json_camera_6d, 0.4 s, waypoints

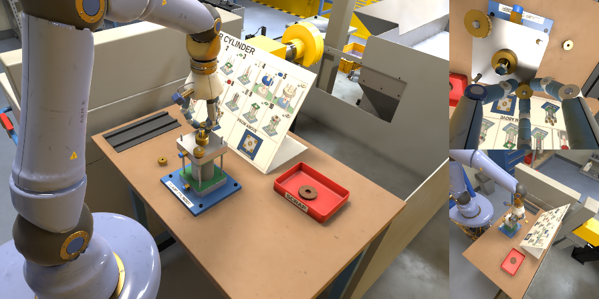R -51 -64 833, -3 77 63, -42 -58 69, 21, tips 0 -18 146, 16 8 146, -16 10 146. Base. Camera 646, 3 -77 -64
{"arm": {"position": [-0.051, -0.064, 0.833], "rotation": [-0.905, 0.249, -0.344, -0.424, -0.584, 0.693], "gripper": 0.021, "thumb": [0.000, -0.018, 0.146], "index": [0.016, 0.008, 0.146], "middle": [-0.016, 0.010, 0.146]}, "base": [0.000, 0.000, 0.000]}

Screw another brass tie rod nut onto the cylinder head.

{"arm": {"position": [-0.050, -0.064, 0.833], "rotation": [-0.905, 0.251, -0.345, -0.426, -0.583, 0.692], "gripper": 0.027, "thumb": [0.000, -0.022, 0.145], "index": [0.019, 0.010, 0.145], "middle": [-0.018, 0.012, 0.145]}, "base": [0.000, 0.000, 0.000]}
